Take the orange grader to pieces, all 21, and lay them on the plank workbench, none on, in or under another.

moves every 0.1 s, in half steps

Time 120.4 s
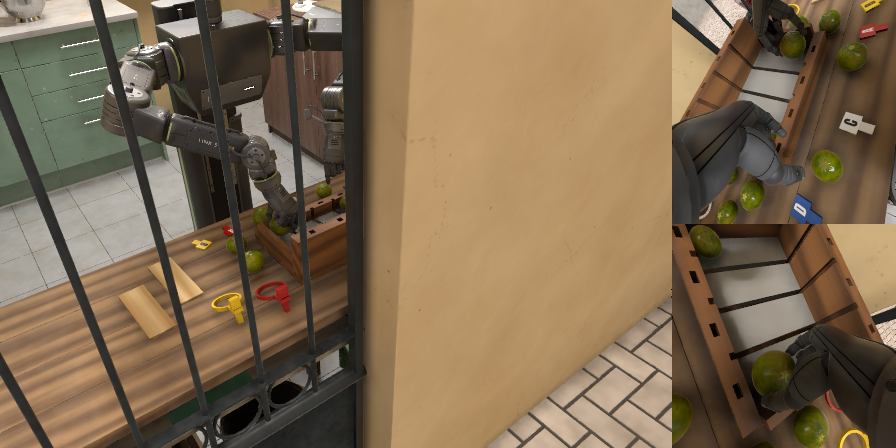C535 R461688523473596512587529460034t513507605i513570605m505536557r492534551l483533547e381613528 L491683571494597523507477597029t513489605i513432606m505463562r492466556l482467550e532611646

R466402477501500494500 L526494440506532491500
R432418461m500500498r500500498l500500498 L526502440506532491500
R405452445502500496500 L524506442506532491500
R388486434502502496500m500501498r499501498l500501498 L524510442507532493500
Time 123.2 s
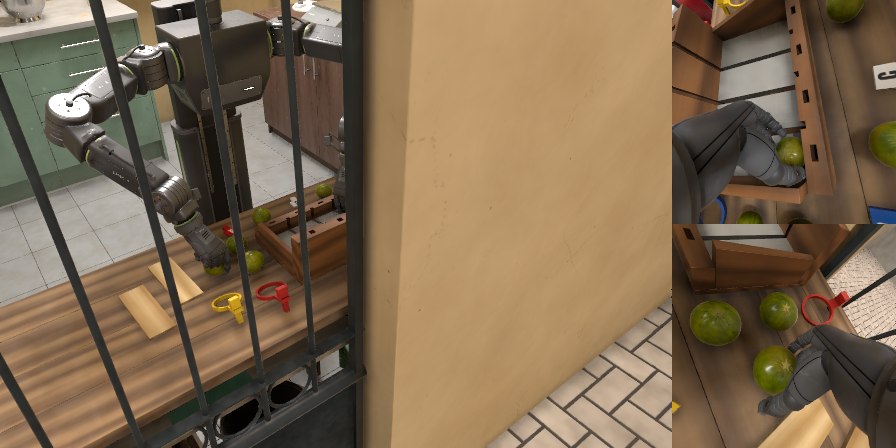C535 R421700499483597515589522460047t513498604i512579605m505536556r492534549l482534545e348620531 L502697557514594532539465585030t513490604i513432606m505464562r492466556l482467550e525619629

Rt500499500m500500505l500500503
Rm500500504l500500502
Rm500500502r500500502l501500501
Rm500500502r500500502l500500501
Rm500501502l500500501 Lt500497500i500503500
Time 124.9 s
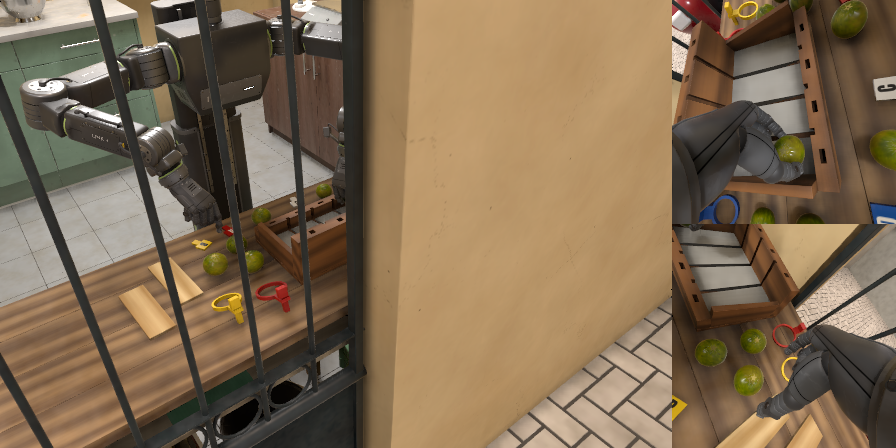C535 R420669500492599507590510458049t513497604i512581605m505537562r492534555l482533549e336612536 L501688556513594531539466586021t513484604i512438605m505463555r492466551l482467546e525616629

R493436512492498488500 L526410548497498507500e528458565
R495446510492498491500 L544430579497498507500e535468592
R495460508492500491500 L559466602498498508500m500499499r500499498l500499498e537488609
R497470507492500491500 L566494614497498509500e534504623
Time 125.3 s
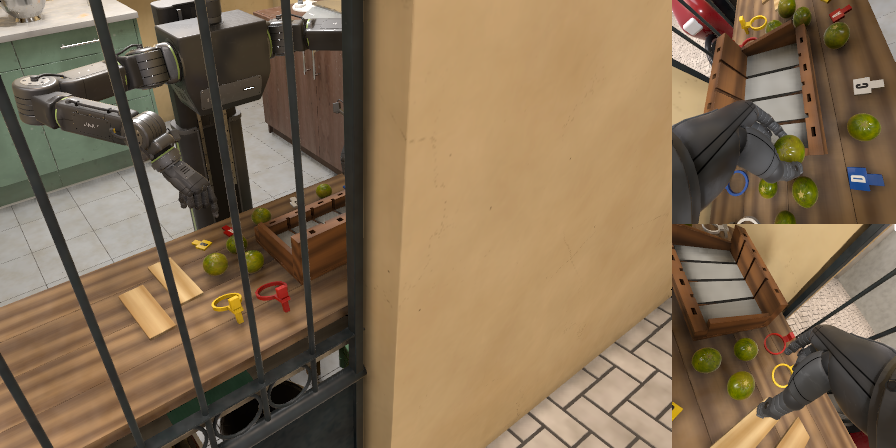C535 R419661501498600502591503458049t513497604i512581605m505537562r492534555l482533549e331610539 L508677568509595529539470587021t512484605i513438605m505463553r492466549l482466544e531610642

L569516618497498509500
L566530617498498508500
R499496503 L559550607498498508500r500499499l500499499
L551566591498498508500
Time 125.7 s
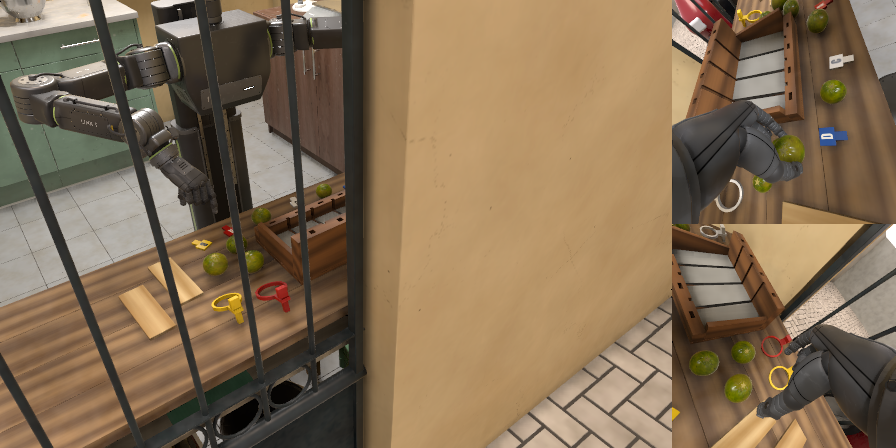C535 R419660501500600500591500458049t513497604i512581605m505537562r492534555l482533549e330611540 L517682584505596527540473588021t512484605i513438605m505462553r492465548l482465543e534613663

L536576567498498508500
L525580546498500508500
L513574527
L507564515499498506500e500520496
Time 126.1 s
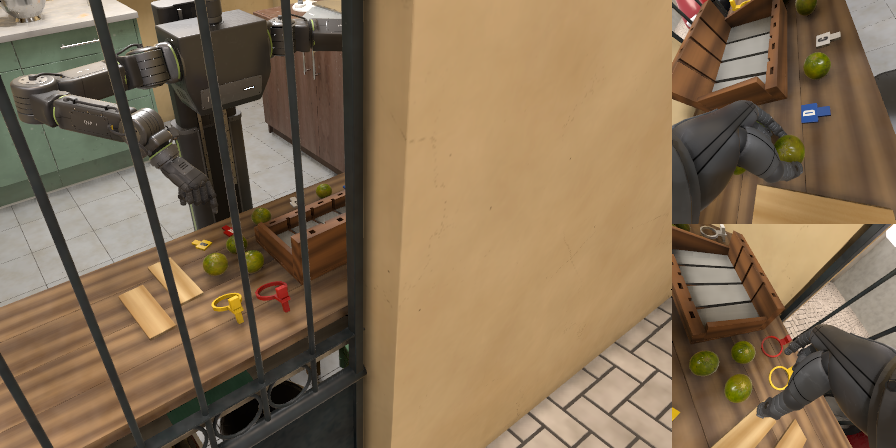C535 R419660501500600500591500458049t513497604i512581605m505537562r492534555l482533549e330611540 L522696593500597526541476588021t512484605i513438605m505462553r492465547l482465542e534619670

L503548508
L500534504
hold
L498508501
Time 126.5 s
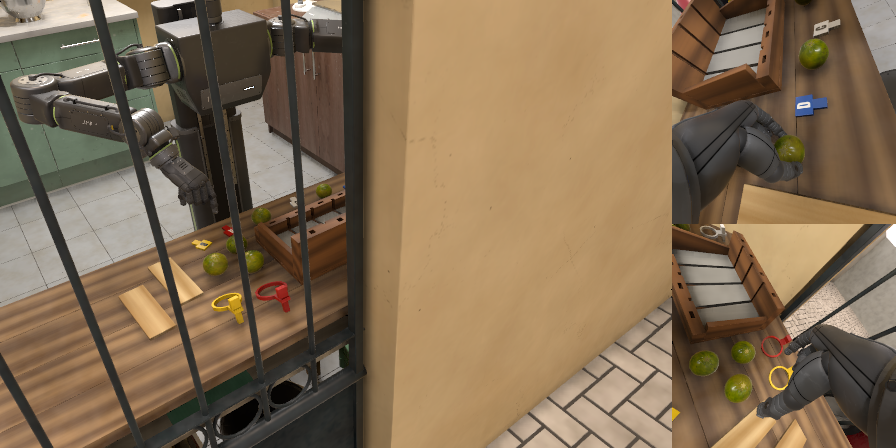C535 R419660501500600500591500459049t513497604i512581605m505537562r492534555l482533549e330611540 L523701593499597526540477589021t512484605i513438605m505462553r492465547l482465542e534621669

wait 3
Lt500491498i501510498
Lt500497500i500503500
Lt500501500i500499500
Lt500501500
Lt500501500i500498500
Lt500502500i500498500
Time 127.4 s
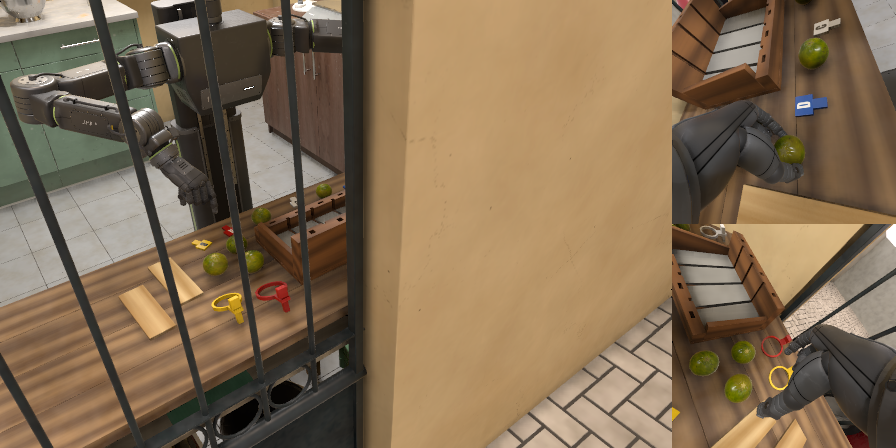C535 R419660501500600500591500458049t513497604i512581605m505537562r492534555l482533549e330611540 L523701593499597526540477589025t512486605i512436605m505462553r492465547l482465542e534621669

Lt500505500i500495500m500500501r500500501l500501501
Lt500508500i500492500m500501505r500502503l501502502
Lt500506500i500494500m500501506r500501505l500501503
Lm500501506l501502504
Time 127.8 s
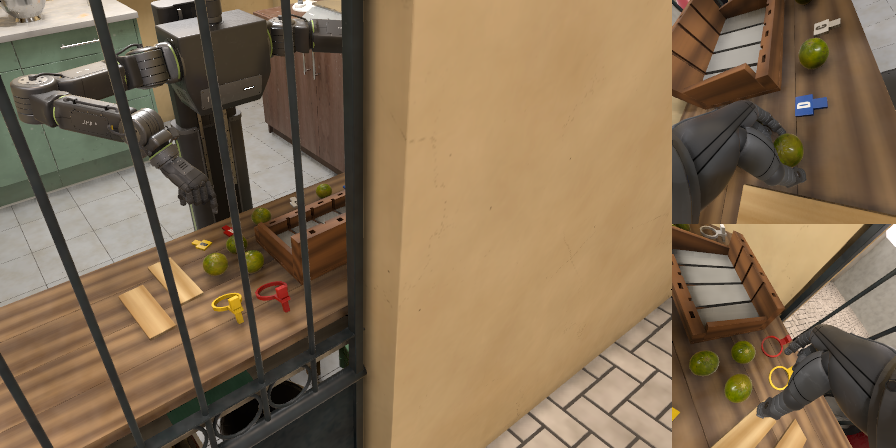C535 R419660501500600500591500458049t513497604i512581605m505537562r492534555l482533549e330611540 L523701593499597526540477589035t512493605i512428606m505464557r492466550l482466544e534621669

L499496503m500500504r500500502l500501505
L499484503m500500503r500500502
L500466500497500499500
L502436499494502499500r500500502l500500501
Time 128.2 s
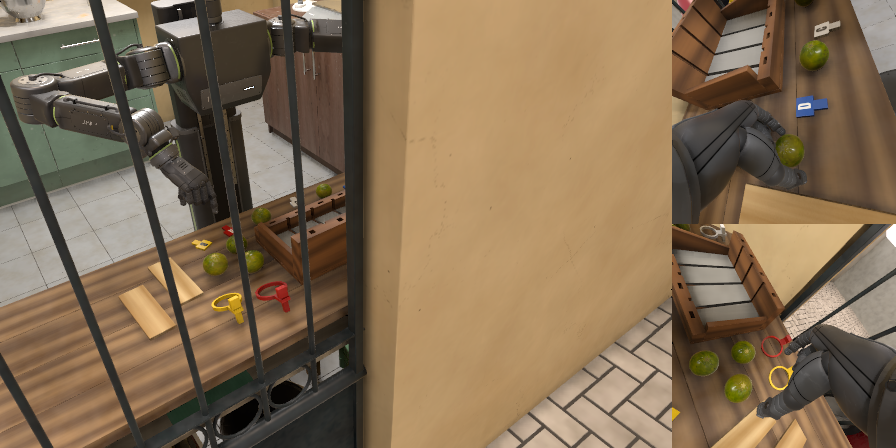C535 R419660501500600500591500458049t513497604i512581605m505537562r492534555l482533549e330611540 L523699593499597526540477589036t512494605i512428606m505464562r492466553l482467549e534621669

L502408496490502499500
L510384489486502500500r500500502
L516372480484500501500e496464524
L525372469483500499500
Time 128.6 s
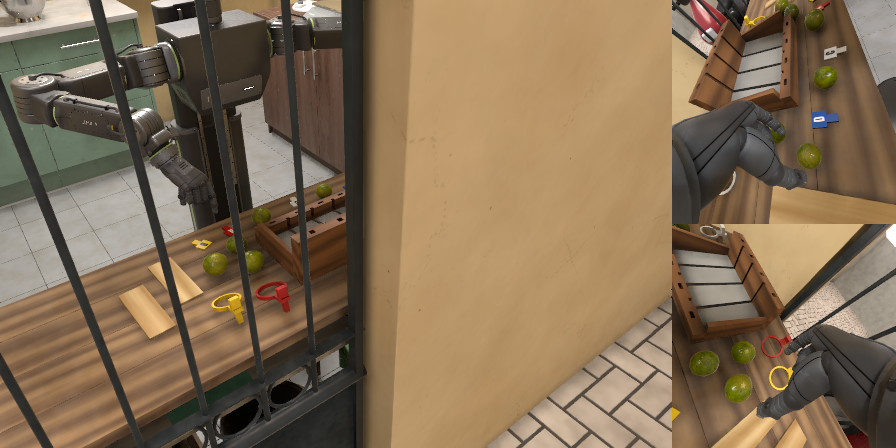C535 R419660501500600500591500459049t513497604i512581605m505537562r492534555l482533549e330611540 L524683591499598519541483590036t512494605i512428606m505464562r492466555l482467550e534616675

L533378462483500499500
L535396458483502499500
L532414461481502500500
L525438469481502500500
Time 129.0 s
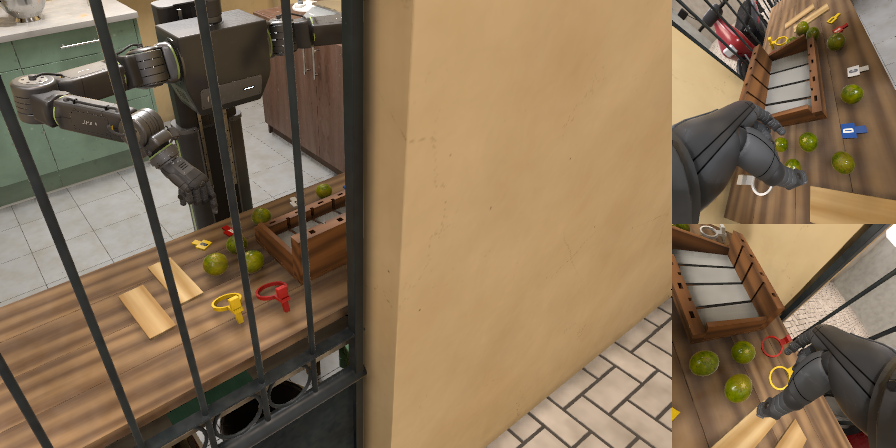C535 R419660501500600500591500458049t513497604i512581605m505537562r492534555l482533549e330610540 L529667585500599510541491591036t512494605i512428606m505464562r492466555l482467550e534612674

L518456479481500500500
L511474491487500499500
hold
hold
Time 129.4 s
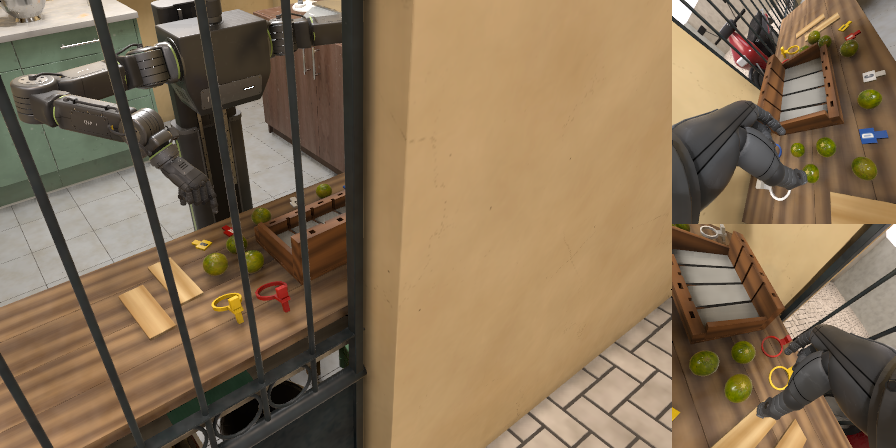C535 R419660501500600500591500459049t513497604i512581605m505537562r492534555l482533549e330610540 L532659581500600501541499591036t512494605i512428606m505464562r492466555l482467550e534612675

hold
hold
L498500501
hold
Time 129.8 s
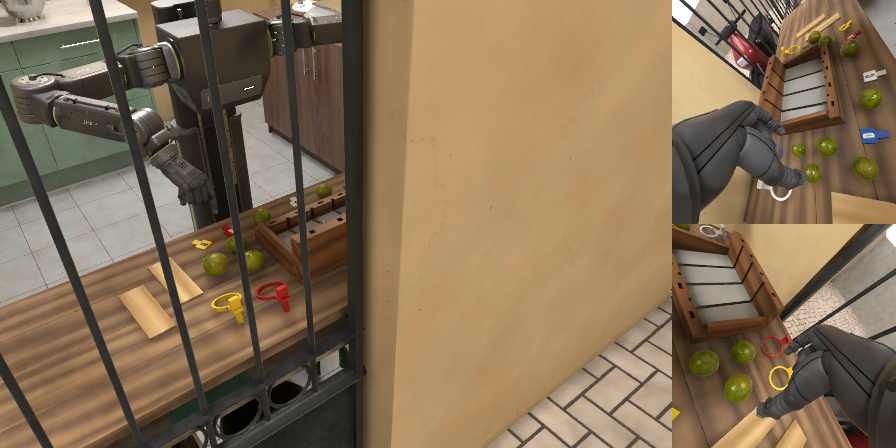C535 R419660501500600500591500458049t513497604i512581605m505537562r492534555l482533549e330610540 L532659581500600501541499591036t512494605i512428606m505464562r492466555l482467550e534612675

hold
hold
hold
hold
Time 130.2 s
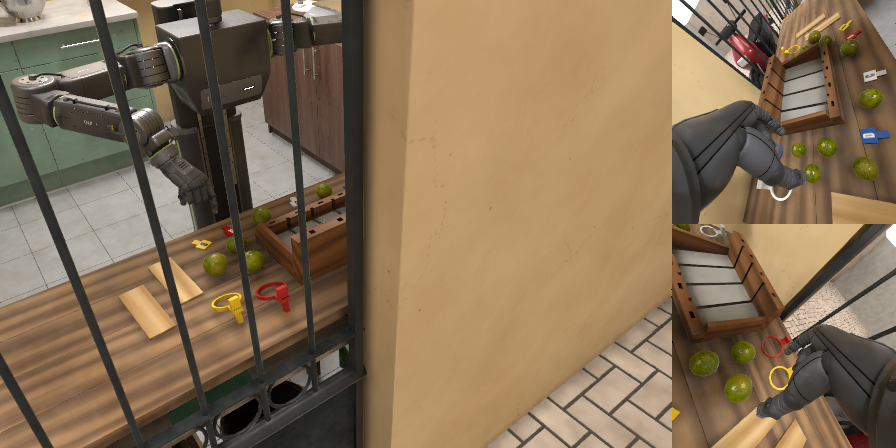C535 R419660501500600500591500458049t513497604i512581605m505537562r492534555l482533549e330610540 L532660581500600501541499591036t512494605i512428606m505464562r492466555l482467550e534612675

done
